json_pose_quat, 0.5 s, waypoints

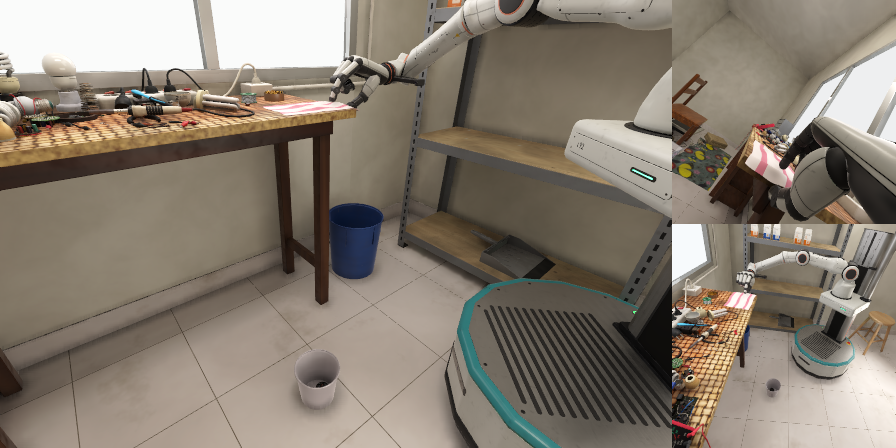R 670 -408 757, 55 47 -69, 51 46 72, 17, tips 21 39 177, 22 94 178, 8 61 105, -14 57 94, -31 55 85. Camera 579 592 899, 8 -88 -48, -99 -10 2
{"arm": {"position": [0.670, -0.408, 0.757], "rotation": [0.165, 0.376, 0.839, 0.357], "gripper": 0.017, "thumb": [0.021, 0.039, 0.177], "index": [0.022, 0.094, 0.178], "middle": [0.008, 0.061, 0.105], "ring": [-0.014, 0.057, 0.094], "little": [-0.031, 0.055, 0.085]}}

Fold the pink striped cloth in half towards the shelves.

{"arm": {"position": [0.667, -0.411, 0.761], "rotation": [0.164, 0.376, 0.839, 0.357], "gripper": 0.007, "thumb": [0.021, 0.044, 0.177], "index": [0.022, 0.085, 0.178], "middle": [0.009, 0.061, 0.105], "little": [-0.030, 0.055, 0.085]}}
